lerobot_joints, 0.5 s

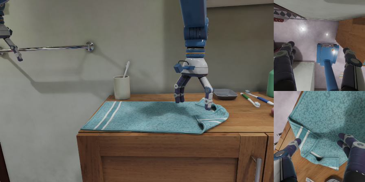R joints 130 53 73 -39 -55 -57, 488 -569 59, -8 4 -100, 77 64 -3, 100, tips 0 -59 146, 12 58 147, -12 57 146. L joints 131 0 65 0 -65 90, 658 225 221, 0 0 -100, 0 -100 0, 126, tips 0 75 145, 12 -74 147, -12 -74 147. Torso joints 737. Camera -153 -452 267, 96 11 -25, 10 -99 -5
{"right_j1.pos": 130.1, "right_j2.pos": 52.7, "right_j3.pos": 73.3, "right_j4.pos": -39.5, "right_j5.pos": -55.4, "right_j6.pos": -57.3, "right_grip.pos": 79, "right_thumb_x.pos": 0.0, "right_thumb_y.pos": -59.2, "right_thumb_z.pos": 145.7, "right_index_x.pos": 11.5, "right_index_y.pos": 57.9, "right_index_z.pos": 146.6, "right_middle_x.pos": -11.5, "right_middle_y.pos": 57.5, "right_middle_z.pos": 146.3, "left_j1.pos": 131.2, "left_j2.pos": 0.1, "left_j3.pos": 65.2, "left_j4.pos": 0.0, "left_j5.pos": -65.1, "left_j6.pos": 89.8, "left_grip.pos": 100, "left_thumb_x.pos": 0.0, "left_thumb_y.pos": 75.2, "left_thumb_z.pos": 145.4, "left_index_x.pos": 11.5, "left_index_y.pos": -74.1, "left_index_z.pos": 146.5, "left_middle_x.pos": -11.5, "left_middle_y.pos": -74.1, "left_middle_z.pos": 146.5, "t1.pos": 736.8}

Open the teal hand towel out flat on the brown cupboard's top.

{"right_j1.pos": 126.2, "right_j2.pos": 55.5, "right_j3.pos": 63.9, "right_j4.pos": -37.7, "right_j5.pos": -59.4, "right_j6.pos": -70.7, "right_grip.pos": 80, "right_thumb_x.pos": 0.0, "right_thumb_y.pos": -59.4, "right_thumb_z.pos": 145.3, "right_index_x.pos": 11.5, "right_index_y.pos": 58.2, "right_index_z.pos": 146.5, "right_middle_x.pos": -11.5, "right_middle_y.pos": 57.8, "right_middle_z.pos": 146.3, "left_j1.pos": 131.1, "left_j2.pos": 0.1, "left_j3.pos": 65.1, "left_j4.pos": 0.0, "left_j5.pos": -65.1, "left_j6.pos": 89.8, "left_grip.pos": 100, "left_thumb_x.pos": 0.0, "left_thumb_y.pos": 75.2, "left_thumb_z.pos": 145.4, "left_index_x.pos": 11.5, "left_index_y.pos": -74.1, "left_index_z.pos": 146.5, "left_middle_x.pos": -11.5, "left_middle_y.pos": -74.1, "left_middle_z.pos": 146.5, "t1.pos": 736.8}
